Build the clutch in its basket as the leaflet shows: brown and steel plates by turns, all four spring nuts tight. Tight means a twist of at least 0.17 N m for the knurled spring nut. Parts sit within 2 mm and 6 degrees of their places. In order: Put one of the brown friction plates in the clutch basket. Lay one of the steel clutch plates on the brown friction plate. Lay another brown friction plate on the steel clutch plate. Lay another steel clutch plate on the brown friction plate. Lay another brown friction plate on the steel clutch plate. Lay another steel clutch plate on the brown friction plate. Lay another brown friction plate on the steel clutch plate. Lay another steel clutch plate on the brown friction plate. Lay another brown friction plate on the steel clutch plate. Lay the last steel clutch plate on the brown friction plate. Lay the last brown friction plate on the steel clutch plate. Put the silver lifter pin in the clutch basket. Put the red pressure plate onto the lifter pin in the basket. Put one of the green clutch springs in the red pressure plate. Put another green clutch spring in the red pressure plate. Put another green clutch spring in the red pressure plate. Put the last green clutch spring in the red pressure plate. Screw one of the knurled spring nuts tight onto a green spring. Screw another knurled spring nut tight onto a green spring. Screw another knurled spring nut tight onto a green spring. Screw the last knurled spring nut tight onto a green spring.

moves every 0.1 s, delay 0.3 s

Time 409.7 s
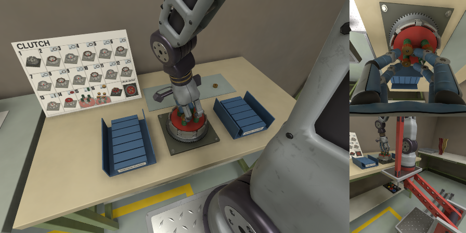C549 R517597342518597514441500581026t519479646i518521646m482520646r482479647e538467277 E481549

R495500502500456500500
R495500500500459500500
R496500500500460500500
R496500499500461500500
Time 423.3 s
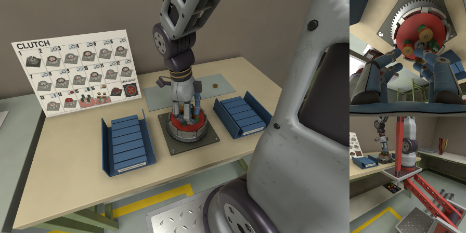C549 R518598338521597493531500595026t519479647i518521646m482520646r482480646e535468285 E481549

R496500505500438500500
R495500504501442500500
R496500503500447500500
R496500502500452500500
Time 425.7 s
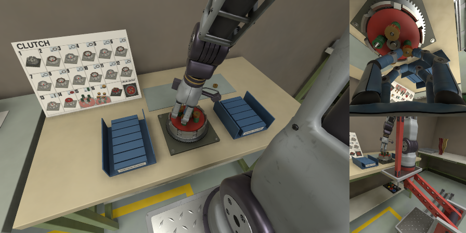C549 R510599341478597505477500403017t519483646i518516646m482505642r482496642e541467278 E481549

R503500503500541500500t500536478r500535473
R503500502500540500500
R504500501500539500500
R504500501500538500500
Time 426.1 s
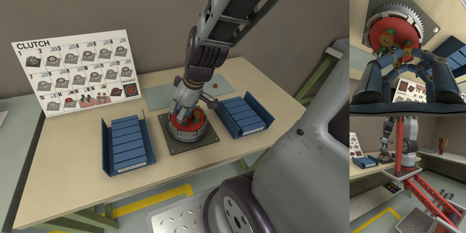C549 R511599342484597516431500428017t518484646i518516646m482505641r482496642e542466274 E481549

R504500501500538500500
R504500500500539500500
R505500499500540500500
R505500499500541500500
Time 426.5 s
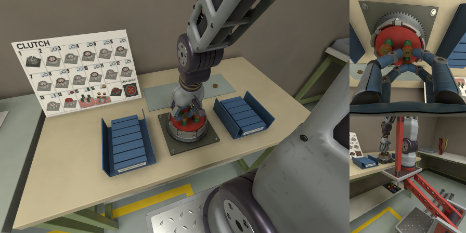C549 R513599343492597521406500466017t518484646i518516646m482505641r482496641e541466274 E481549

R505500498500545500500
R505500497500548500500
R505500496500552500500
R504500496500555500500t500534479i500453466
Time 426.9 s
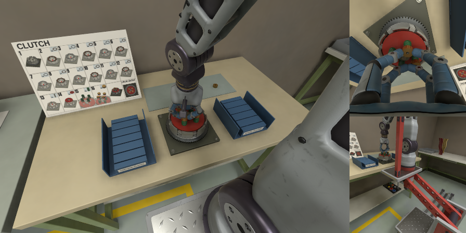C549 R515599344506597522404500527017t518484646i518517646m482505641r482496641e539466276 E481549

R503500495500558500500
R502500494500557500500
R501500494500551500500i499455468r500534474
R500501495500543500500
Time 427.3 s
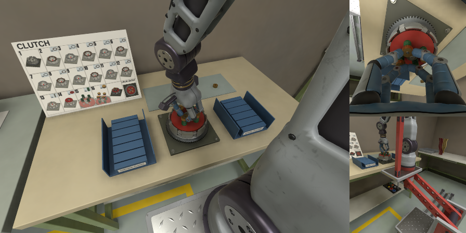C549 R517599342519597512447500585013t518486645i518514645m482504641r482497641e536467281 E481549

R500503495500538500500t501528482i500457468
R500503495500536500500
R499503496499536500500
R498503496499536499500
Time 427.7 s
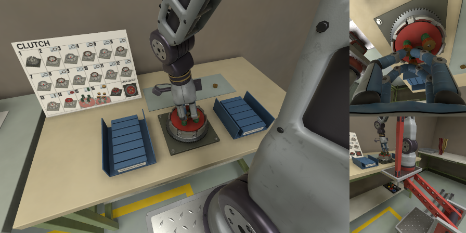C549 R518598339522597498512499599008t518490643i518513645m482505642r482496642e535468285 E481549

R498503496500535499500
R497504496500535500500
R497504497500536500500
R496504497499536500500
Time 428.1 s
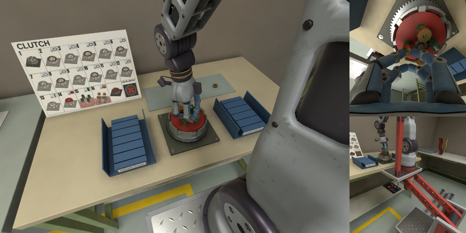C549 R517598338519598488553500585008t518490643i518513645m482505642r482496642e534469287 E481549

R496504498499536500500
R496504498499536500500
R496504498499536500500
R495504498499536500500
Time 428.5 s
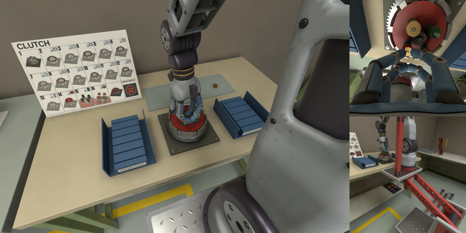C549 R516598336510598480590500544008t518490643i518514645m482505642r482496642e535469289 E481549

R495504499500536500500
R495504499500535500500
R497504499499526501500
R501500500500493500500
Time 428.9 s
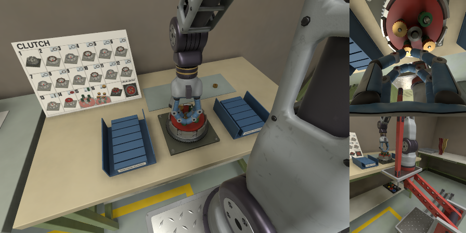C549 R514598336500598478600500496008t518490643i518514645m482505642r482496642e537469288 E481549

hold
hold
hold
hold
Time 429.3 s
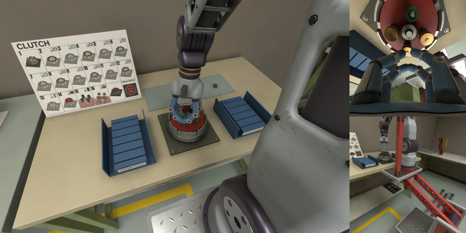C549 R513598336497598479598499483008t519489644i518513645m482505642r482496642e537468287 E481549

Rt499529482i500457469m500466474r500534474
Rt499519490i500468481m500477486r500523486
Rt499501499i500491496m500501500r500499500
Rt500489502i500508501m500517504r500483504
Rt500487503i500511502m500517504r500482504
Rt500485503i500513502
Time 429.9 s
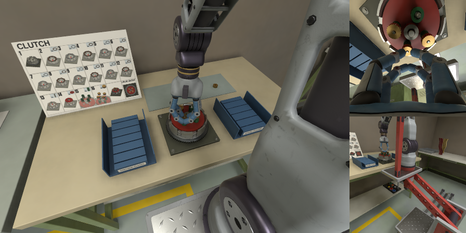C549 R513598336497598479599499483008t519489644i518513645m482506642r482495642e537468288 E481549

Rt500488503i500508501
Rt500498501i500502501
R500499500t500502500i500499500
R501494502500499500500t500504499
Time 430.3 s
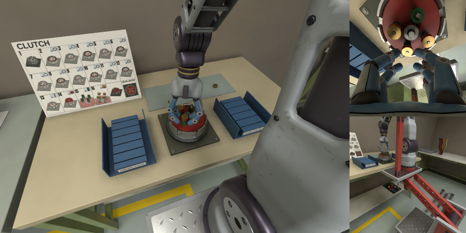C549 R513598336497598479599499484034t519474647i518524647m482522646r482478646e537469288 E481549

R503488506500495500500t500500499i500501499m500503500r500497500
R510487517500486500500t500499500i500501500
R516490527500476500500r500498500
R522495539500466500500
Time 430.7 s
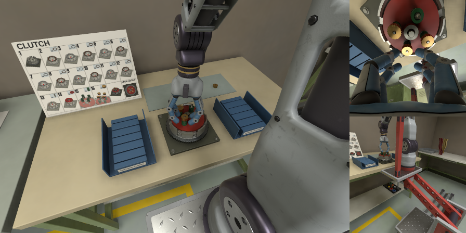C549 R514597336497598479599499485031t519476647i518524647m482522646r482477646e537468287 E481549

R525498545500460500500
R527500548500457500500
R528501548500456499500
R528502548500455499500
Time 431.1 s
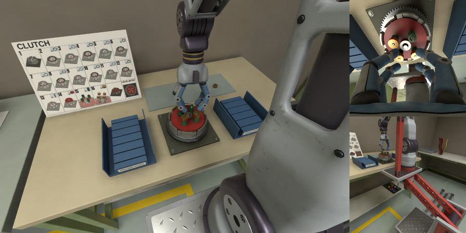C549 R522593351506598480596500529034t519475647i518525647m482525646r482475646e537470295 E481549

R528503548500455499500
R528504547501456500500
R527506546501458500500
R525511543501463500500
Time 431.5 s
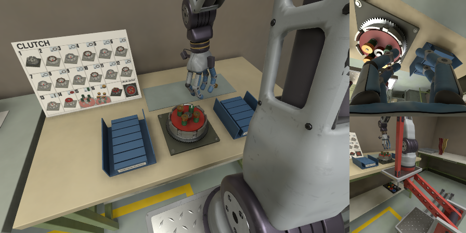C549 R534594370517598486561500579034t519475647i518525647m482525646r482475646e537474306 E481549

R524517541500468499500
R523521539500471499500
R523521539501472500500
R523521538501472500500
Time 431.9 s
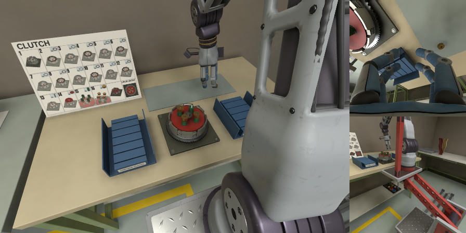C549 R544598389521598497513500599034t519475647i518525647m482525646r482475646e539479316 E481549

R524522538501472500500
R524522538501473500500
R523519536501475500500
R518516530501479499500
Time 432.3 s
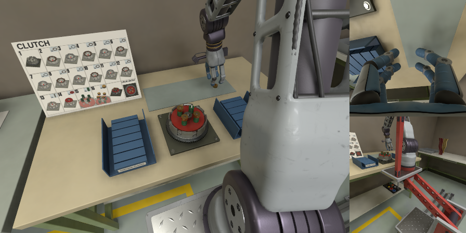C549 R552606402521598504479501598034t519475647i518525647m482525646r482475646e542484325 E481549

R513512521501485499500
R507507511501492500500
R503502504500497500500
hold
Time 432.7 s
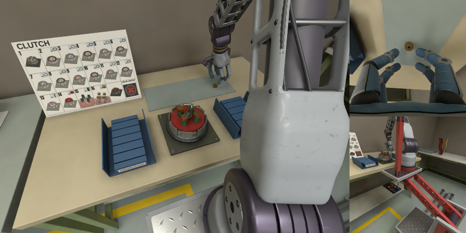C549 R561614417519597512447500585034t519475647i518525647m482525646r482475646e547493336 E481549

hold
hold
hold
R500505499
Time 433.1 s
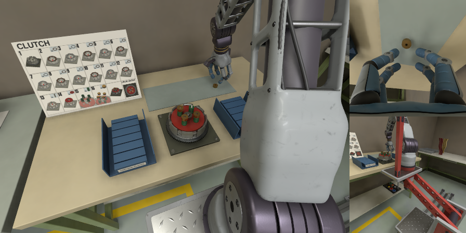C549 R561614418519597512445500583034t519475647i518525647m482525646r482475646e547494337 E481549

R501510499
R501516498
R501517499501500500500
R500516499
R500512499
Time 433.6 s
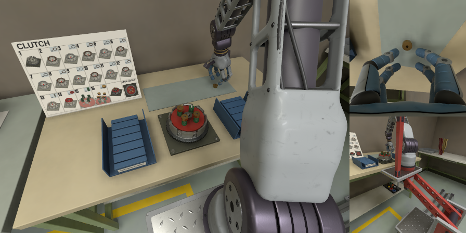C549 R562618418519597512445500583034t519475647i518525647m482525646r482475646e548495338 E481549

R500507499
hold
hold
Rt500502500i500498500m500499500r500501500
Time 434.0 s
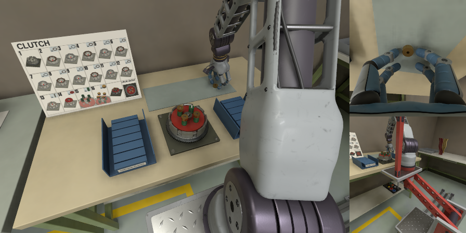C549 R562623417519597513445500583034t519475647i518525647m482525646r482475646e548497340 E481549

Rt500506500i500495500m500495500r500505500
Rt500509500i500491500m500492500r500508500
Rt500505500i500495500m500490500r500510500
Rt500505500i500494500m500495500r500505500
Rt500501500i500499500m500495500r500504500
Rt500507497i500490496m500494497r500506497
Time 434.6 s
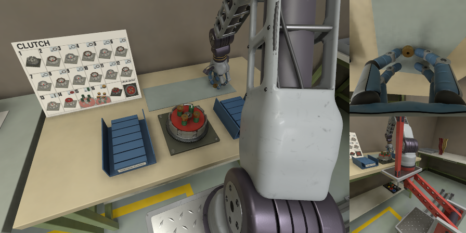C549 R562623417519597513445499583026t519480647i518522647m482521646r482479646e548497340 E481549

Rt500512495i500481493m500486494r500515494
Rt500517493i500475489m500481490r500520490
Rm500485493r500515493
Rt500512495i500482493m500495498r500505498
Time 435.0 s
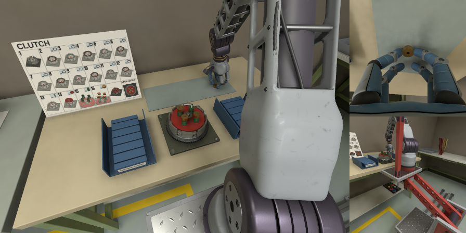C549 R562623417519597513445500583020t519483647i518519647m482513645r482487645e548497340 E481549

Rt500508497i500488496m500501501r500499501
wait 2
R499494500500499500500
R498486498500497500500
R492476490500490500500
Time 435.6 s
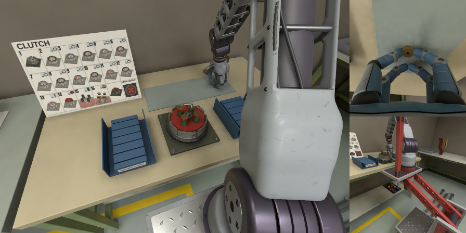C549 R562623417519597513445500583019t519483646i518518646m482507643r482493643e548497340 E481549

R486470482500482500500
R480465473500472500500
R477464468500464500500t500510497i500486495m500497499r500503499
R474464463499460500500t500512496i500483494m500495498r500505498
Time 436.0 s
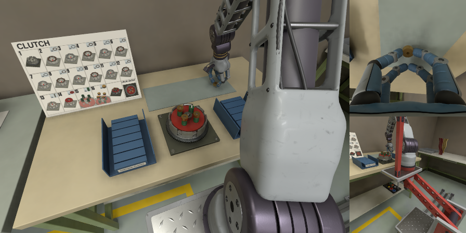C549 R560616415518597514437500578019t519483646i518518647m482508643r482493643e547491333 E481549

R472466462499460500500t500513495i500481493m500493497r500507497
R471472459499458500500t500515494i500479492m500491496r500509496
R471478457500456501500t500516493i500477490m500489495r500510495
R469487455499453501500t500517492i500476489m500488494r500511494
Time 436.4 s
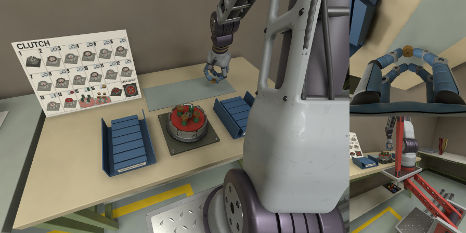C549 R550602402509597521408500539019t519484647i518518647m482507643r482494643e545478314 E481549

R468494453499451500500
R467499453499450500500i500476490
R468500453500451500500
R468500456499452501500
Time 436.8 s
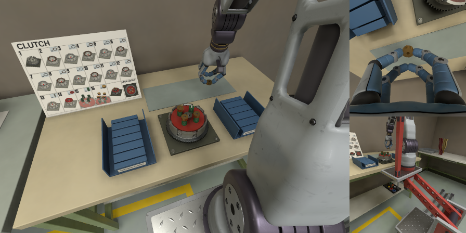C549 R538594384495597522402500478018t519484646i518518646m482506643r482494643e544471297 E481549

R469500459499455501500
R474501467499463500500
R480501475500472500500
R488501486499484500500
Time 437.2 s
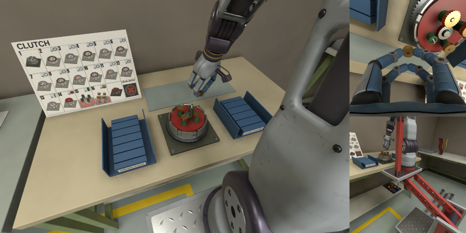C549 R525594365482597515438500422018t519484646i518518647m482506643r482495643e543468287 E481549

R495500495500493501500t500511496i500482494m500496498r500504498
Rt500507497i500488496m500501500r500499500
R500500500t500507498
hold
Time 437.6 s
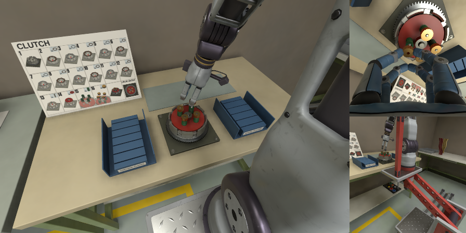C549 R518594356479597508466501406018t519484646i518518647m482506643r482495643e542468284 E481549

hold
hold
R500502499499500500500
R500504499499501499500
